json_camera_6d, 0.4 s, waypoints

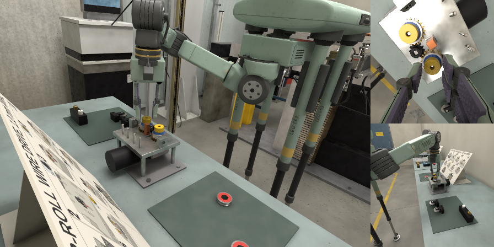R -108 -33 635, -9 90 43, -98 -2 -18, 30. Base. Camera 390, 9 -90 -43
{"arm": {"position": [-0.108, -0.033, 0.635], "rotation": [0.155, 0.440, -0.885, -0.983, -0.017, -0.181], "gripper": 0.030}, "base": [0.000, 0.000, 0.000]}

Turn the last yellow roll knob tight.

{"arm": {"position": [-0.108, -0.024, 0.640], "rotation": [0.675, 0.377, -0.634, -0.732, 0.236, -0.639], "gripper": 0.030}, "base": [0.000, 0.000, 0.000]}
